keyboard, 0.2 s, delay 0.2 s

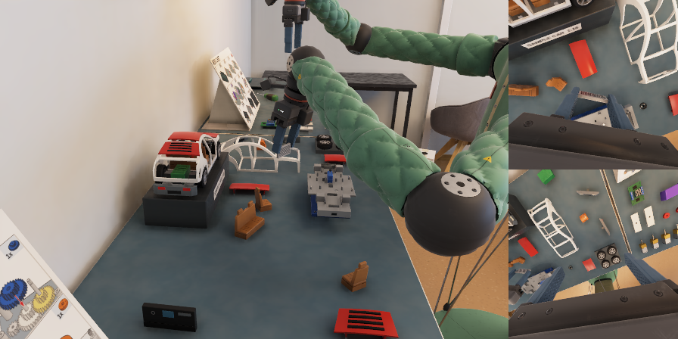R 122 149 1380, 0 100 0, 32 0 95, 110. L 76 350 1025, -20 97 16, 63 1 78, 51. Camera 1336, 0 38 93, 100 -1 0

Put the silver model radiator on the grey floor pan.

L> d17 r2 w8 e7 x10
